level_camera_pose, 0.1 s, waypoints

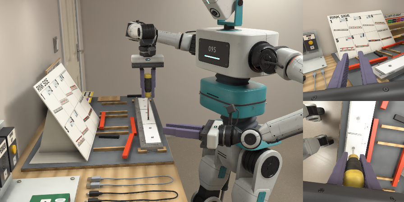R -19 381 1391, 0 100 0, -100 0 -9, 29. L 50 401 1045, -94 0 34, 34 0 94, 24. Base. Camera 531, 0 28 96, 100 1 0
R495595598500600500400500491029 L512600511406500534534500594024 B500500500

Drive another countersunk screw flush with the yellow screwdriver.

R495596598500600500417500555019
